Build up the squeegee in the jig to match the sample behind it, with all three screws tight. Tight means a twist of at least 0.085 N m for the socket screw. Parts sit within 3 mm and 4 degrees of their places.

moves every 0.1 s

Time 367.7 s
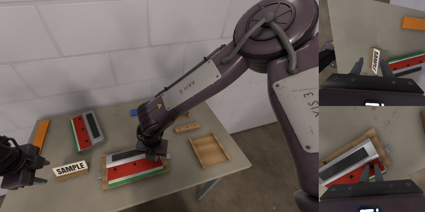C546 R494644312500600500599500487014e545518306 L401627292496599515472484595051e370554218

hold
R502499500500500501486
hold
hold
hold
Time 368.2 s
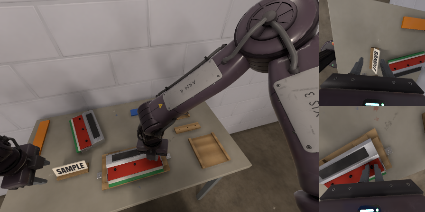C546 R494644312500600500599500489014e545518306 L401627292495599515472484595051e370554218

hold
R501500499
R501500499500504500500
R501500499500523500500
R501500499500543500500
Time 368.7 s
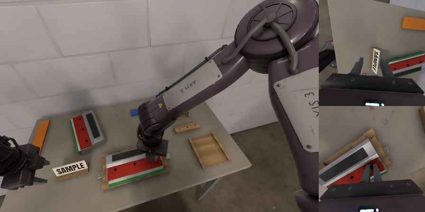C546 R494644313500600500596500474009e546519307 L401627292496599515472484595051e370554218

R501500499500552500500
R501500499500554500500
R501500499500554500500
R501500499500554500500
R501500499500554500500
